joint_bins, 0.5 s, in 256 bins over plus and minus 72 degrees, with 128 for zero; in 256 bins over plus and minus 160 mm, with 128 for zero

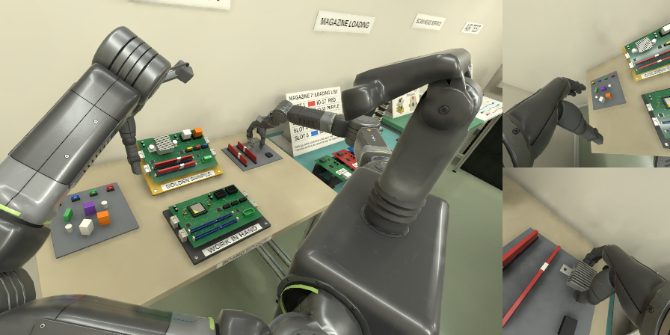R joints 82 71 -88 74 72 -47 28, 557 -547 30, 0 0 -100, 96 -29 0, 63, tips 15 8 124, 24 85 126, 6 86 125, -10 40 67, -21 39 60. L joints 102 36 -57 108 72 -110 62, 462 141 323, 0 0 -100, -100 0 0, 96, tips 15 12 123, 21 -106 124, 4 -106 125, -13 -107 122, -28 -104 102. Torso joints 271. Camera 53 357 638, 39 -71 -59, -80 -58 16

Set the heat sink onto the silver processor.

128 128 128 128 128 128 128 163 128 130 128 128 126 128 128 126 128 128 128 128 128 128 128 128 128 128 128 128 128 128 255 128 128 128 128 128 128 128 128 128 128 128 128 128 128 128 128
